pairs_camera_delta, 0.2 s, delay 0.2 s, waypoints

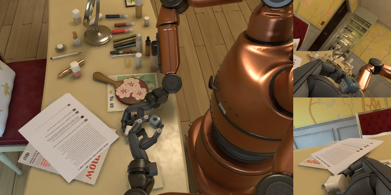R -58 113 944, -22 97 -7, -97 -21 15, 14, tips 13 20 104, 13 56 105, 6 38 53, -8 36 47. L 19 69 748, 64 -63 44, 77 52 -36, 24, tips 14 -18 105, 20 -55 106, 4 -55 106, -9 -36 47. Camera 1619, 0 -57 -82

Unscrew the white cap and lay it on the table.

R: position x=+0 y=+0 z=+1 rotation rx=+0.3 ry=-0.4 rz=-0.5 grip=-13 thumb thumb_x=+1 thumb_y=+16 thumb_z=-4 index index_x=+2 index_y=-17 index_z=-5 ring ring_x=+0 ring_y=-1 ring_z=+1 | L: position x=+0 y=-1 z=+0 rotation rx=-0.2 ry=-0.4 rz=-0.4 grip=-15 thumb thumb_x=+1 thumb_y=-21 thumb_z=-6 index index_x=-3 index_y=+13 index_z=-5 middle middle_x=+0 middle_y=+9 middle_z=-3 ring ring_x=+0 ring_y=+1 ring_z=+0
